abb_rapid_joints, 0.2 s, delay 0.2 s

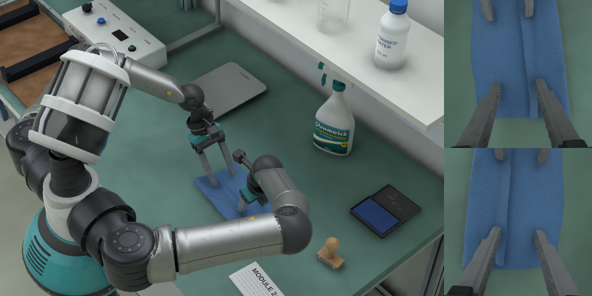R joints 90 31 -112 95 -87 45 -26, 445 -10 22, 12 38 -92, 99 -8 9, 46. L joints 93 44 -117 90 -65 46 -64, 450 105 24, 5 -45 -89, -99 8 -10, 46. Torso joints 260. Camera -339 -921 1412, 43 56 -71, 78 -63 -2
T_ROB_R: MoveAbsJ [90.1,31.4,-111.9,94.8,-86.6,44.9,-25.6], vmax, fine, tool0;
T_ROB_R: g_MoveTo 46.1;
T_ROB_L: MoveAbsJ [92.6,44.0,-116.6,90.5,-65.1,45.5,-63.9], vmax, fine, tool0;
T_ROB_L: g_MoveTo 46.0;
Set_torso [259.6];

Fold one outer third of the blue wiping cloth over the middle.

T_ROB_R: MoveAbsJ [88.2,30.4,-110.5,90.3,-83.9,44.8,-30.4], vmax, fine, tool0;
T_ROB_R: g_MoveTo 43.2;
T_ROB_L: MoveAbsJ [90.4,41.6,-114.7,85.2,-62.7,46.8,-67.2], vmax, fine, tool0;
T_ROB_L: g_MoveTo 43.1;
